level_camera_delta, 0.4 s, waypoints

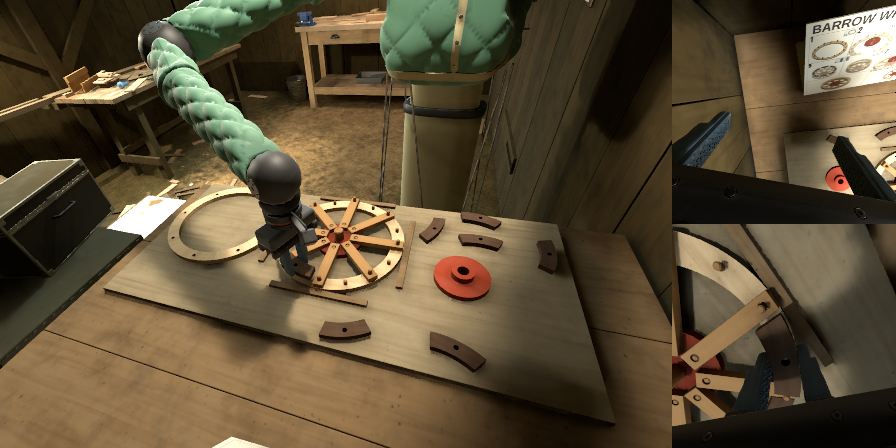R -124 475 444, 0 100 0, -65 0 -76, 28. L 272 100 38, -6 98 -19, -79 7 61, 110. Camera 531, -6 64 76, 100 9 0

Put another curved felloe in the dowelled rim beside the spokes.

R501507497491498508472 L500501500501499500500
